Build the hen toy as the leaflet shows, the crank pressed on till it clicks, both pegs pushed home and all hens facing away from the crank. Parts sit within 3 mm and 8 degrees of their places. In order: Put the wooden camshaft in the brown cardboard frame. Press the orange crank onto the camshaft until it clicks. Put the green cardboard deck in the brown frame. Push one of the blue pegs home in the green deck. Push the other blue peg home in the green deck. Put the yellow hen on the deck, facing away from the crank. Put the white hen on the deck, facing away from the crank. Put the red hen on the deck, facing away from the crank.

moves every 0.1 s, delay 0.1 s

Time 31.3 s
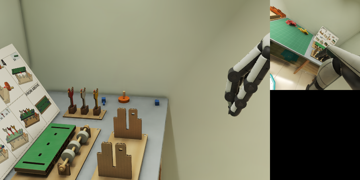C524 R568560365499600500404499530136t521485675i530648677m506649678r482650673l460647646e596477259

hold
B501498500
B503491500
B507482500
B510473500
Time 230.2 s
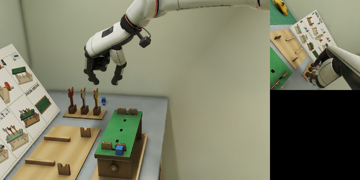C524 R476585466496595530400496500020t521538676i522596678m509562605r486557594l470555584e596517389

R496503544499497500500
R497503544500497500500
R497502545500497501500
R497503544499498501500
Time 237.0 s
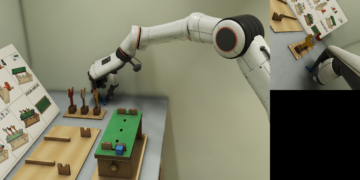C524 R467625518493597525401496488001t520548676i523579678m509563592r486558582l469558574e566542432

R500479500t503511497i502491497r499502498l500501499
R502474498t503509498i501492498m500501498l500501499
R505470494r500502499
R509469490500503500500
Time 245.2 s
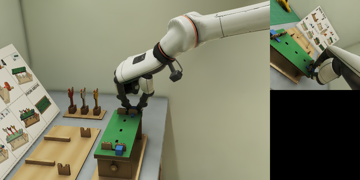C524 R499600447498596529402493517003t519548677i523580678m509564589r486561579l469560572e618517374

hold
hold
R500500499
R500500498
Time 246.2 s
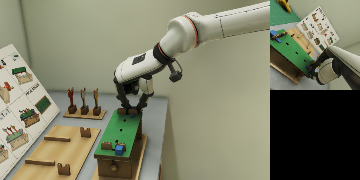C524 R499600447498596529402493517002t519548677i523580678m509564589r486561579l469560572e619518374

Rt501505499i501495499
Rt500499500i500501500
Rt500498500i500501500
Rt500498500i499502500
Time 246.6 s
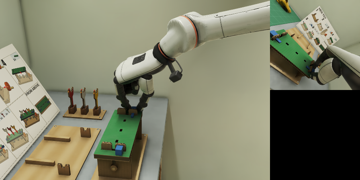C524 R499600447498596529402493517004t519547677i523581679m509564589r486561579l469560572e619517374

Rt500498500i499503500
Rt501495500i499508500m500499502r500499502l500499502
Rt502492499i498512499m500500503r500500505
Rt503492500i498513500m500498510r500497508l501497507
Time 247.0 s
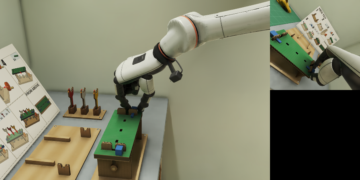C524 R499600447498596529402493517009t519544677i522584678m509563590r486561581l468559573e619518374

Rt502498500i499510500m500499506r500499504l501498504
Rt501503500m499499510r500496506l501498507
Rm499500507r500498507l501499506
Ri500499500m499500507
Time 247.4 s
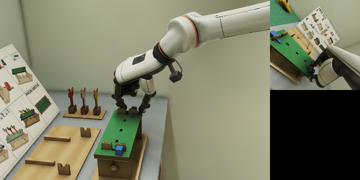C524 R499600446498596529402493517017t521540676i521596678m509562600r486557588l469556580e619518374

Ri500497500r500500503
Ri500496500m500500502r500500501l500500501
Ri500496500
Ri500495499m500500501
R501499500
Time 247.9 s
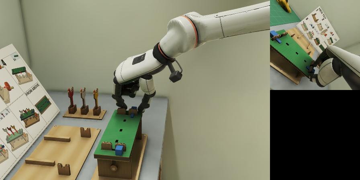C524 R499600447498596529402493517015t521542676i521595678m509561605r486557593l469555584e619518374

R501494500i500496499
R502489501i500496500
R502482502i500498500m499501501
R500479504i500500501
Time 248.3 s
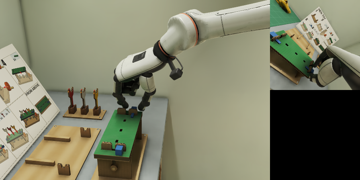C524 R499597447498596529402493516013t521542676i522591677m509561605r486557593l469555584e619518374

R493479511499500500500i501501500
R486483520498501500500t500501500i501500500
R480491526497501501500t500503500i501497499m499500499l501500500
R478498528497501501500t500501500i500499500m499500500
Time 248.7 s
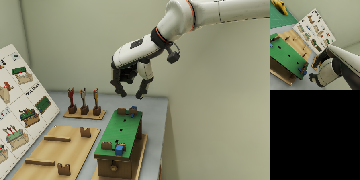C524 R496589451498596528402493517013t521542676i523590678m508562606r486557593l469555584e616517376

R478501528498501501500t500502500i500499500m499500500
R479501528498501502500t500507499i501494499m500500497r500501497l500500498
R478501527498501502500t500502500i501498500m499500500r500500501l500500501
R477500527499501502500t500503499i501498499m499500500r499500500l501500500
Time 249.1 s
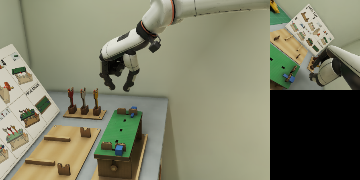C524 R486589463497597523402493519009t522545676i524588678m507562605r486557593l470556584e603516385

R477500527499501502500t500499501i500502501m499500502r500500502l500500501
R478500528498501502500t500501500i500499500
R478501528498501502500t501508498i501493498m500500497r500501497l500500498
R478501528498501502500t500499500i500500501m499500500r500500501l501500500
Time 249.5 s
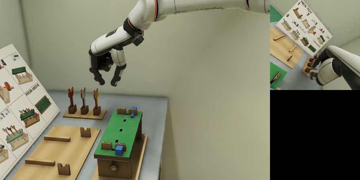C524 R476589475497598519402493520006t522547676i525587678m507562605r486557594l470555584e590518395

R478500527498501502500t500502500i501500500r499500500
R480501526498501502500t500505499i501496499m499500498r500500498l501501498
R485509519t500499501i500500499m500500501r500500501l500500501
R491516511t500502499i500497499m500500499r500500499l500500499
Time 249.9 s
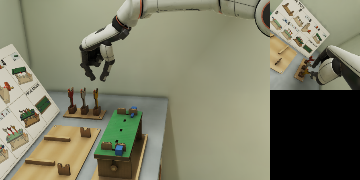C524 R467590487496599515403492522000t522551676i526584677m506562604r486557593l470556584e579524406

R496517504t499493502i500505502m499500503r500500502l500499502
R500512501
R501508499
R501504499i500501500m499500500
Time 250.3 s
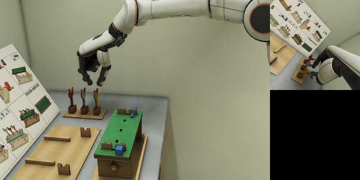C524 R464597490495599515403492522004t521548676i526585678m505562605r486557593l470555584e576526409

R501501499
Ri501500500m499500500
Rm499500500
hold
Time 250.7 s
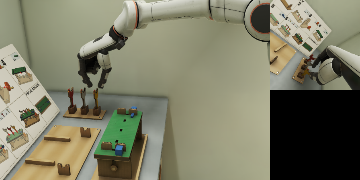C524 R464598490495599516403491522006t521547677i527585678m504562606r486557594l470555584e576525409

Rm499500500
Ri500501500m499500500
Ri501501500
Rm498500500
R502499499
Ri501501501
R501498499
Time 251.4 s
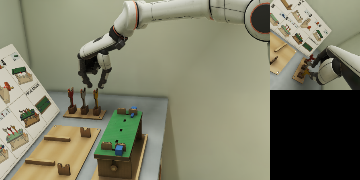C524 R464598490495599515403491522006t521546677i529585678m502562606r486557594l470555584e577525409

Ri501501500m498500500
R501500499
R502502499i501501500
R502504499
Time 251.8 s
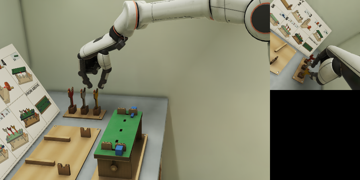C524 R464598490495599515403491522006t521546677i531584678m501562606r486557594l470555585e577525409

R502506499
R502509499
R501512499
R501512499
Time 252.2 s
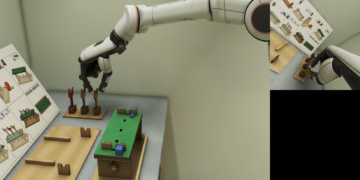C524 R465602490495599515403491522006t521546677i531585678m501562606r486558594l470555585e577525409

R501510500
R501508500
R500506500r499499500
R500503499
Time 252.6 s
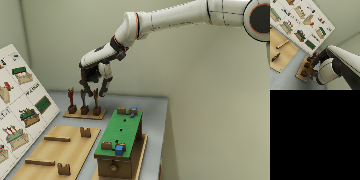C524 R464607490495599515403491522006t521546677i531585678m501562606r486558594l470555585e576526409

R501501499
R501500499
hold
hold
Rt500506500i499497500
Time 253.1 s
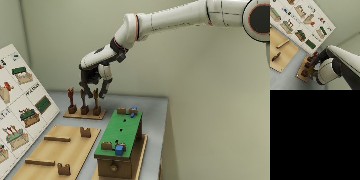C524 R464608490495599515403491522006t521546677i531585678m501562606r485557594l469555585e576526410

hold
Rt500506500i499497500
Rt500506500i499496500
Rt500506500i500496500
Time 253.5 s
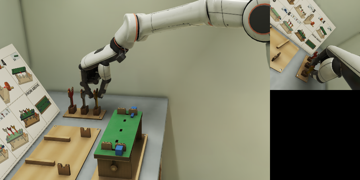C524 R464608490495599515403491522000t521553677i531583679m501562606r485557594l469555585e576526410

Rt500506500i500496500
Ri498496500m502500500
Rt500503499i497498499m503500499r501500499
Rt501505497i497495497m504500496r501501496l501501497
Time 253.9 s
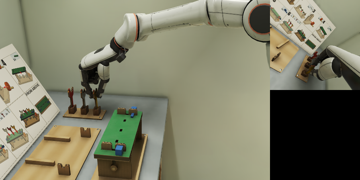C524 R464608490495599516403491522000t521557678i530580679m502562606r485557594l469555585e576526410

Ri497496497m503499495r501500496l501501496
Rt502507498i498494498m502499495r500500496
Ri498494499m502500495r500500496l501501496
Rt502507499m502500495r500500496
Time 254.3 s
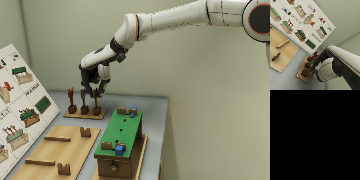C524 R464608490495599515403491522000t520557676i527580678m506561601r486557590l470556581e576526410

Ri499494498m502500496r500501496l501501497
Rt501507498i499494498m501501497r500501497l500501498
R501498499t502510497i500491497m501501497r500501497l500501497
R502496498501502501500t502511497m501501496r500501497l500501497
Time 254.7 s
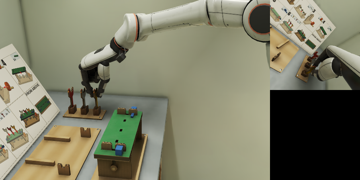C524 R464608490495599515403491522000t518557677i525579678m508562595r486558585l470558577e576526410

R502494497502503501500m501500496r500501497l500501497
R501491497503504501500i500491497m501501496r500501497
R500489498r499501497l500501498
R501487499i500490497m500501498r499502498
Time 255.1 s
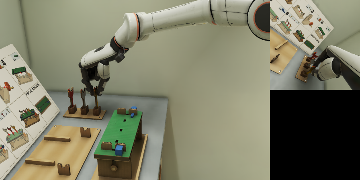C524 R464605489494598519404489526000t518558677i524579678m509563591r486559581l469559573e577525407

R501487500500501500500
R501484500
R501487499t502510497r500501499
R501493499
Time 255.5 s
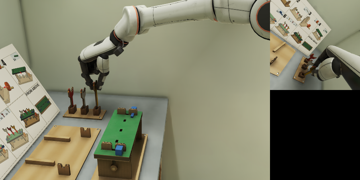C524 R464599489494598519404489527000t517558677i524579678m509564589r485560580l469559572e578524406

hold
hold
R502494499
R502489498500501501500
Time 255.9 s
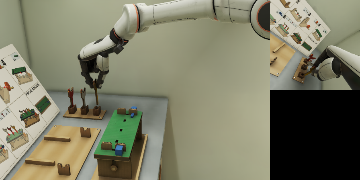C524 R464599489494598519404489527000t516558677i524579678m509564589r486561580l469559572e578524406

R502482498500502501500
R503479498499502500500
R504473498499503501500
R505469498499504501500
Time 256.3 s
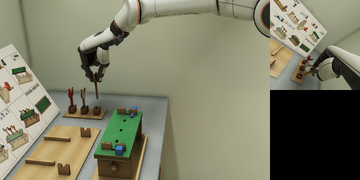C524 R465591488494598518405489530000t516558677i524579678m509564589r486561580l469559572e580523405

R506467494499504501500
R506470490499504501500
R509473483499503501500
R512478478499503501500
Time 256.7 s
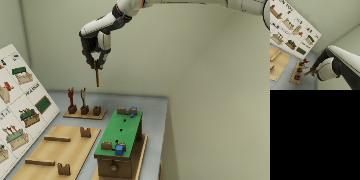C524 R467578485493598517408487536000t516558677i524579678m509564589r486561580l469559572e583521402

R515484475
R515490473
R515496471
R515498470
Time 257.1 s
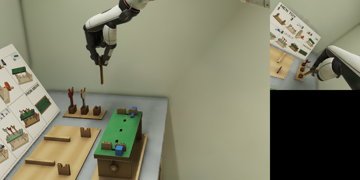C524 R473572474492598517409486538000t516558677i524579678m509564589r486561580l469559572e591518394

R516499471
R516499471
R516499470
R516499469
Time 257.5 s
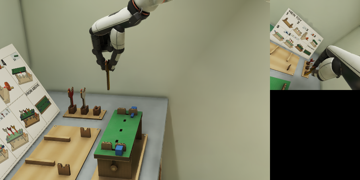C524 R480572461492598517409486538000t516558677i524579678m509564589r486561580l469559572e601516385

R516500470
R515500470
R515499471
R514498472
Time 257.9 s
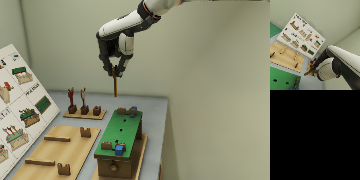C524 R487572448492598517409485538000t516558677i524579678m509564589r486561580l469559572e612516379

R515500472
R515503474
R511509481
R505516490
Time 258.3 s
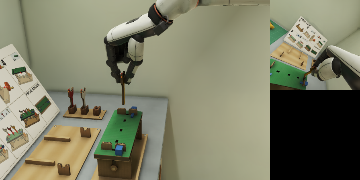C524 R493573436492598517409485538000t516558677i524579678m509564589r486561580l469559572e623518374

R501517496
R501512498
R500507500
R500505500
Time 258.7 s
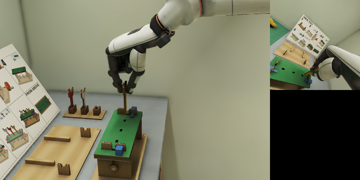C524 R494579434492598517408486538000t516558677i524579678m509564589r486561580l469559572e625519374

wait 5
R500500501
hold
hold
hold
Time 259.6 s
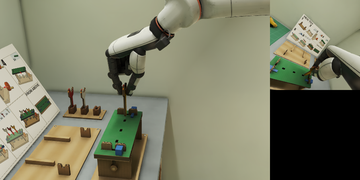C524 R494580434492598517408487538000t516558677i524579678m509564589r486561580l469559572e625519374

hold
R500501500
R500503500
R500505500
R500505501499501500500
R500504500
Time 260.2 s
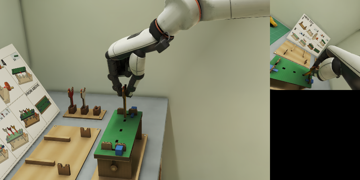C524 R493582434492598516408487538000t516558677i524579678m509564589r486561580l469559572e624519374

R500503500
R500503500
hold
hold
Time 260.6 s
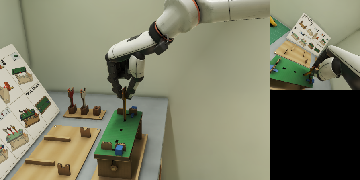C524 R493583434493598516409487539000t516558677i524579678m509564589r486561580l469559572e624518374

hold
R500500500
hold
R500501500
R500501500
R500501500
R500501500
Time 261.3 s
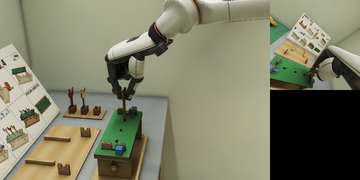C524 R493584434493598516409487539000t516558677i524579678m509564589r486561580l469559572e624518374

R500502500
R500502500
hold
R501501500
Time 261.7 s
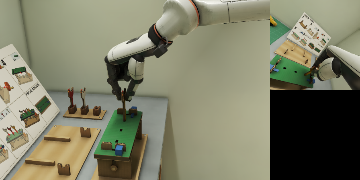C524 R493584434493598516409487539000t516558677i524579678m509564589r486561580l469559572e624518374

R501501500
R500501500
hold
R500501500
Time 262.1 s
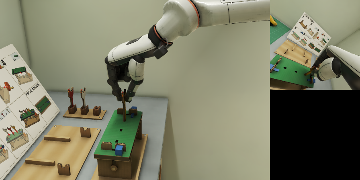C524 R493585434493598516409487539000t516558677i524579678m509564589r486561580l469559572e624518374

hold
hold
hold
R501500501
R501501501
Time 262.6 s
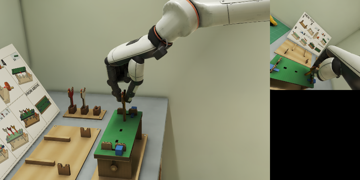C524 R493585434493598516409487539000t516558677i524579678m509564589r486561580l469559572e624518374

R501502500
R501503500
R501504500
R501505501
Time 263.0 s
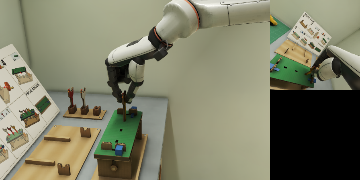C524 R493586434493598516409487539000t516558677i524579678m509564589r486561580l469559572e624518374

R501505501
R500505501
R500505500
R500505500
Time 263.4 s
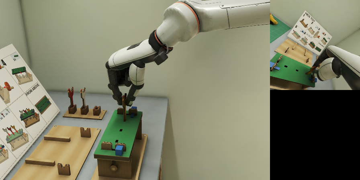C524 R493589434493598516409487539000t516558677i524579678m509564589r486561580l469559572e623518374

R500505500
R500504500
R501504500
R501503500
